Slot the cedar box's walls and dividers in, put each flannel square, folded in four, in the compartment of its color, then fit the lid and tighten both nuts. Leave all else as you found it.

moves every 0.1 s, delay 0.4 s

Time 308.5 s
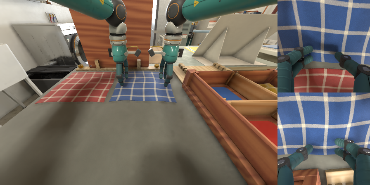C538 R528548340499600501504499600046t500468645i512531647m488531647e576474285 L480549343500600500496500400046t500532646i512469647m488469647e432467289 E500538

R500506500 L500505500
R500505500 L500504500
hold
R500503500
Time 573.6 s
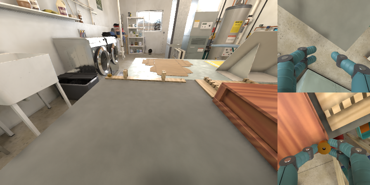C532 R667534321498600500563501578019t500481646i512517646m488516647e630433273 L423534282500600500542499409031t500525646i512477646m488476647e386452221 E470532

R500500500499539500500
R500500501499540500500
R500500500500539500500
R500500500500539500500
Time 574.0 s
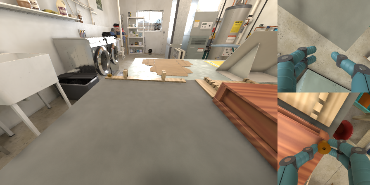C532 R667534321499600501596501530019t500481646i512517646m488516647e629433274 L423534282500600500542499409031t500525646i512477646m488476647e386452221 E470532

R500500500500539500500
R500500500500539500500
R500499500500539500500
R500500500500540500500
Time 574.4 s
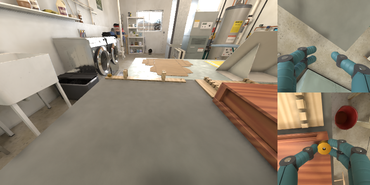C532 R667534321499600501595501470019t500481646i512517646m488516647e628432276 L423534282500600500542499409031t500525646i512477646m488476647e386452221 E470532

R500500500500539500500
R500500500500539500500
R500500500500539501500
R500500500500539501500
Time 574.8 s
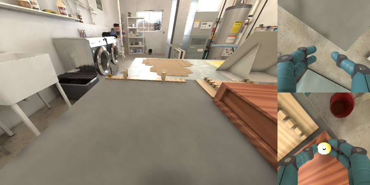C532 R667534322500600501562501422018t500481646i512517646m488517647e627432277 L423534282500600500542499409031t500525646i512477646m488476647e386452221 E470532

R500500500499540500500
R500500500499531500500
R500499500500514500500
hold
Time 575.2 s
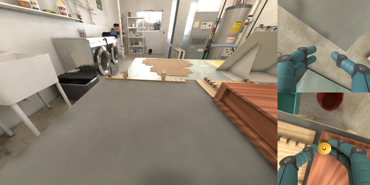C532 R667534322500600501508501400018t500481646i512517646m488517647e626431278 L423534282500600500542499409031t500525646i512477646m488476647e386452221 E470532

hold
R500500500500500500500t500509497i500494498m500493497
Rt500503499i500498499m500498499
Rt500499500i500501500m500501500
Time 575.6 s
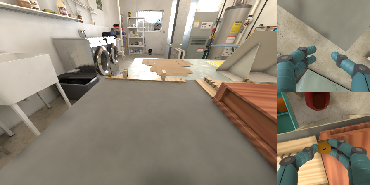C532 R668534322500600501472501404018t500481646i512517646m488517647e626431279 L423534282500600500542499409031t500525646i512477646m488476647e386452221 E470532

Rt500498500i500502500m500502500
Rt500497500i500503500m500503500
Rt500496500i500504500m500504500
hold
Rm500503500
hold
Ri500501500
hold
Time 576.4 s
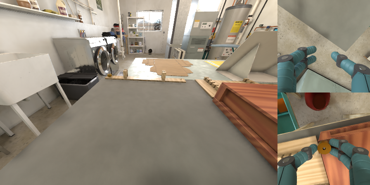C532 R668534322500600501472501404027t500477646i512521646m488521647e626431279 L423534282500600500542499409031t500525646i512477646m488476647e386452221 E470532

hold
R500500500500493500500
R500500500500481500500
R500500500500472500500
R500500499500470500500
R500500499500470500500
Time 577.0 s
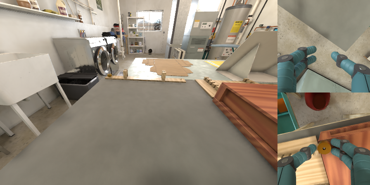C532 R668534322500600501476501403030t500476646i512523646m488523647e626431279 L423534282500600500542499409031t500525646i512477646m488476647e386452221 E470532

R500500500500470500500
R500500500501469500500
R500500500501470500500
R500500500500470500500
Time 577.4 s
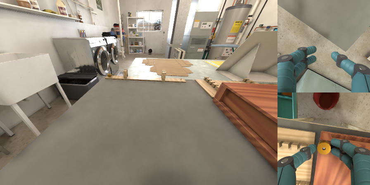C532 R667534322500600501520501402030t500476646i512523646m488523647e627432278 L423534282500600500542499409031t500525646i512477646m488476647e386452221 E470532

R500500500500469500500
R500500500500469500500
R501500499500470500500
R500500500500470500500
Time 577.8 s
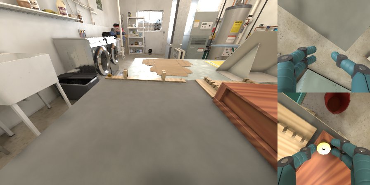C532 R667534321499600501562501421030t500476646i512523646m488523647e627432277 L423534282500600500542499409031t500525646i512477646m488476647e386452221 E470532

R500500500500470500500
R500500500501469500500
R500500501501469500500
R500500500500470500500
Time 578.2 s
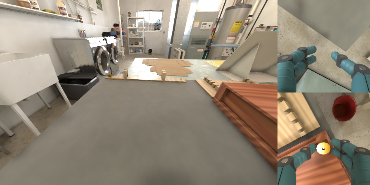C532 R667534321499600501591501458030t500476646i512523646m488523647e628432276 L423534282500600500542499409031t500525646i512477646m488476647e386452221 E470532

R500500500500470500500
R500500500500470500500
R500500500500470500500
R500500500500470500500
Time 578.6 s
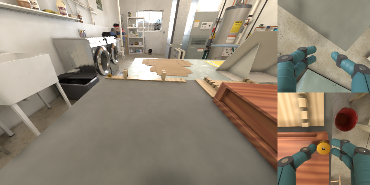C532 R667534321499600501600501503030t500476646i512523646m488523647e629433275 L423534282500600500542499409031t500525646i512477646m488476647e386452221 E470532

R500500500500469500500
R500500501501469500500
R500500500501470500500
R499500500500470500500
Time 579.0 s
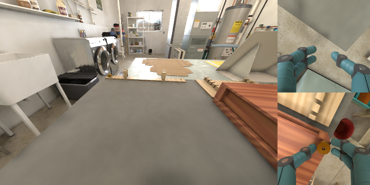C532 R668534321498600500588501547030t500476646i512523646m488523647e629433274 L423534282500600500542499409031t500525646i512477646m488476647e386452221 E470532

R500500500500470500500
R500500500500470500500
R500500500500476500500
hold
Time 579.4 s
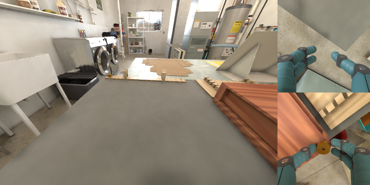C532 R667534321498600500557501582030t500476646i512523646m488523647e630434273 L423534282500600500542499409031t500525646i512477646m488476647e386452221 E470532

hold
R500499500500500500500
hold
R500500500
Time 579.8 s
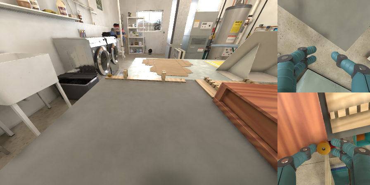C532 R668534321498600500528501596030t500476646i512523646m488523647e630434272 L423534282500600500542499409031t500525646i512477646m488476647e386452221 E470532

hold
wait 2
Rt500506500i500496500m500494500
hold
Rt500506500i500496501m500494500
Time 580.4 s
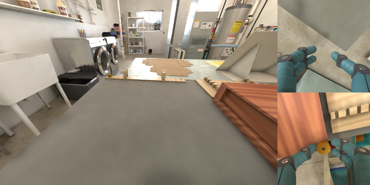C532 R668534321498600500528501596030t500476646i512523646m488523647e630434272 L423534282500600500542499409031t500525646i512477646m488476647e386452221 E470532

Rt500500499i500496500m500494499
Ri500495500m500499499
Ri500494500
Ri500499500m500499500
Rt500505498i500497498m500496499
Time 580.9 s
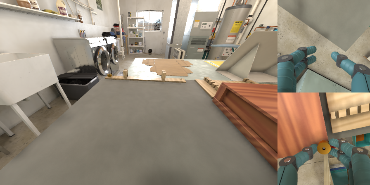C532 R668534321498600500528501596022t500479646i512519647m488518647e630434272 L423534282500600500542500409031t500525646i512477646m488476647e386452221 E470532

Rt500509497i500495497m500493498
hold
Rt500508498
hold
Rt500508498
Ri500495498m500494498
